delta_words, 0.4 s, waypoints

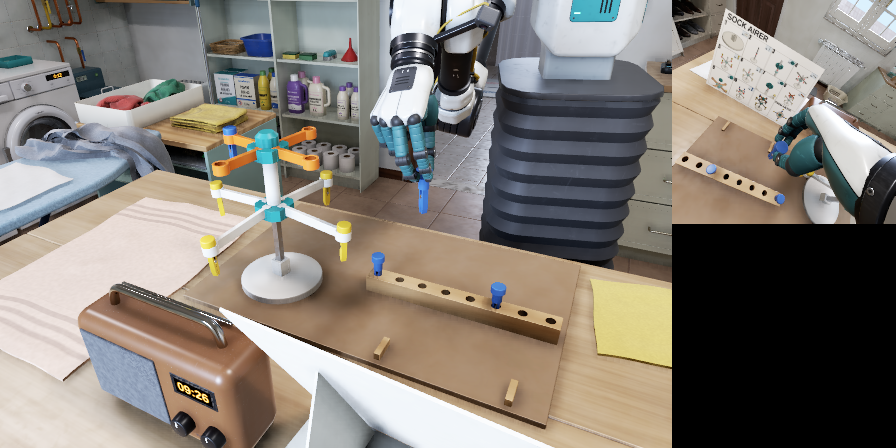R 112 276 640, 20 97 -11, -48 0 -88, 14, tips 15 32 124, 24 60 126, 6 62 125, -10 42 56, -22 42 51. Base. Camera 553, -2 49 87, 100 4 0

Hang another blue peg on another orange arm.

R left 108 up 54 away 21 cw 27 tipleft 1 close 14t501513495i498492497m500493497r500500500l500500500 B500501500
